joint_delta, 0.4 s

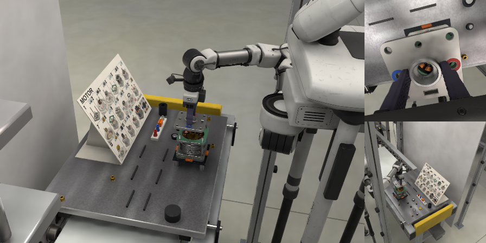R joints 103 104 -73 131 -68 93 36, 520 -192 207, 0 1 -100, -9 -100 -1, 47. Torso joints 684. Base. Camera 451 971 965, 7 -83 -56, -99 -11 3

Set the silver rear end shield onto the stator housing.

R521481469514464491479490 B500500500
